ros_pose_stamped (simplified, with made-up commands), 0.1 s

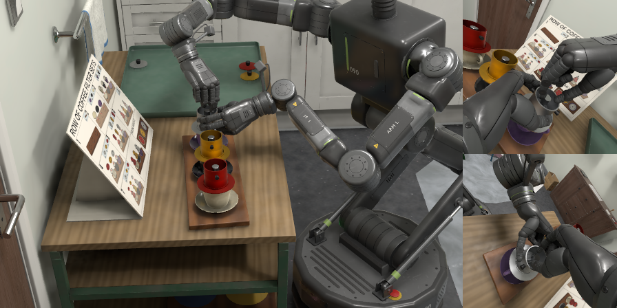R 501 -201 155, 0 0 -100, -10 99 0, 8, tips 15 30 125, 15 64 125, 6 43 74, -10 40 66, -22 39 59. L 505 -196 120, 40 -82 -41, -90 -44 0, 51, tips 16 -12 125, 24 -78 125, 7 -78 125, -10 -43 56, -22 -42 51. Base. Camera 1378 1208 1099, -47 -69 -56, -82 57 -2
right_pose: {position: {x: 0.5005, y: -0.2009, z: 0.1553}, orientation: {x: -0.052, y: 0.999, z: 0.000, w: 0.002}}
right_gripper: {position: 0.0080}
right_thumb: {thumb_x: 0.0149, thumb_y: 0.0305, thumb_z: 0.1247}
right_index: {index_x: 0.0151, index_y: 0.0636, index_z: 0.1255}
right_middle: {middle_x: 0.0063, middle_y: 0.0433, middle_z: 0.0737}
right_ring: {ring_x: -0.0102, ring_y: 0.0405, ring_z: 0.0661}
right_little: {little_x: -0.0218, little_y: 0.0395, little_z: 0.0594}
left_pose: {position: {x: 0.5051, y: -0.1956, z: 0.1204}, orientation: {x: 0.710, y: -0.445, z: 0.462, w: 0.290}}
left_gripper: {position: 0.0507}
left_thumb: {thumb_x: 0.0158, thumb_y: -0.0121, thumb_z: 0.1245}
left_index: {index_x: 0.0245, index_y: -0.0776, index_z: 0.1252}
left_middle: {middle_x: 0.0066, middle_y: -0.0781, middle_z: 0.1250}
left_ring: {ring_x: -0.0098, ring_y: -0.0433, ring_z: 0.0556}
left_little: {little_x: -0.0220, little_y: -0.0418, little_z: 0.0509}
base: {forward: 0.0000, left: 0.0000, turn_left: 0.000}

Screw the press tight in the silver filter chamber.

right_pose: {position: {x: 0.5009, y: -0.2006, z: 0.1550}, orientation: {x: -0.320, y: 0.947, z: -0.001, w: 0.002}}
right_gripper: {position: 0.0084}
right_thumb: {thumb_x: 0.0155, thumb_y: 0.0303, thumb_z: 0.1247}
right_index: {index_x: 0.0148, index_y: 0.0633, index_z: 0.1254}
right_middle: {middle_x: 0.0062, middle_y: 0.0434, middle_z: 0.0732}
right_ring: {ring_x: -0.0102, ring_y: 0.0407, ring_z: 0.0657}
right_little: {little_x: -0.0215, little_y: 0.0395, little_z: 0.0594}
left_pose: {position: {x: 0.5053, y: -0.1958, z: 0.1199}, orientation: {x: 0.710, y: -0.445, z: 0.462, w: 0.289}}
left_gripper: {position: 0.0359}
left_thumb: {thumb_x: 0.0169, thumb_y: -0.0428, thumb_z: 0.1184}
left_index: {index_x: 0.0228, index_y: -0.0631, index_z: 0.1226}
left_middle: {middle_x: 0.0061, middle_y: -0.0636, middle_z: 0.1213}
left_ring: {ring_x: -0.0099, ring_y: -0.0435, ring_z: 0.0555}
left_little: {little_x: -0.0216, little_y: -0.0418, little_z: 0.0508}
base: {forward: 0.0000, left: -0.0001, turn_left: 0.000}
